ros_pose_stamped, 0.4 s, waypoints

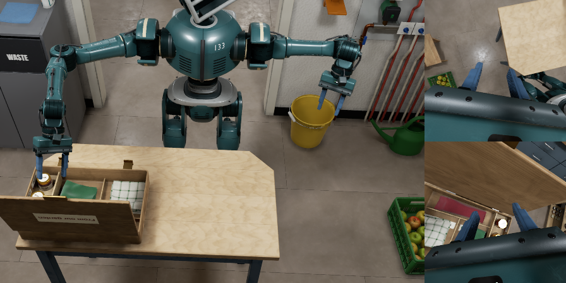R 625 -464 339, 60 -6 -80, 46 -78 41, 67. L 368 441 421, 34 -16 -93, -43 -90 0, 50. Base. Camera 1552 27 1586, -66 1 -75, -2 100 3
right_pose: {position: {x: 0.6246, y: -0.4641, z: 0.3388}, orientation: {x: 0.899, y: 0.301, z: 0.291, w: 0.131}}
right_gripper: {position: 0.0668}
left_pose: {position: {x: 0.3683, y: 0.4407, z: 0.4214}, orientation: {x: 0.957, y: -0.216, z: 0.189, w: 0.041}}
left_gripper: {position: 0.0499}
base: {forward: 0.0000, left: 0.0000, turn_left: 0.000}

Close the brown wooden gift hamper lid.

right_pose: {position: {x: 0.6608, y: -0.4399, z: 0.3739}, orientation: {x: 0.801, y: 0.493, z: 0.278, w: 0.196}}
left_pose: {position: {x: 0.3684, y: 0.4408, z: 0.4214}, orientation: {x: 0.957, y: -0.216, z: 0.189, w: 0.041}}
base: {forward: 0.0000, left: -0.0002, turn_left: 0.000}
